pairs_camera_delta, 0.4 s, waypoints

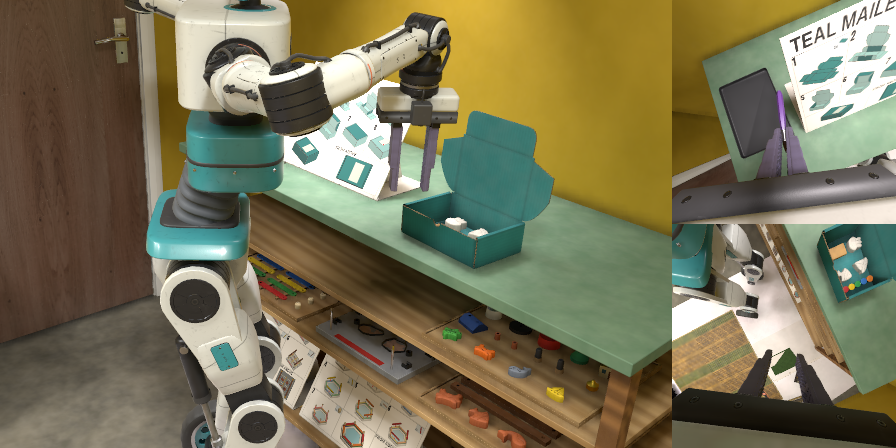R 127 -72 1332, -5 88 48, 99 0 11, 43. L -185 -403 2198, 23 80 55, 45 41 -79, 8. Base. Camera 722, 4 -92 -40

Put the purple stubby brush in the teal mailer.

R: position x=+0 y=+1 z=+0 | L: position x=+19 y=-18 z=-57 rotation rx=-2.8 ry=+3.7 rz=+8.8 grip=-3 | base forward=+0 left=+0 turn_left=+0.0
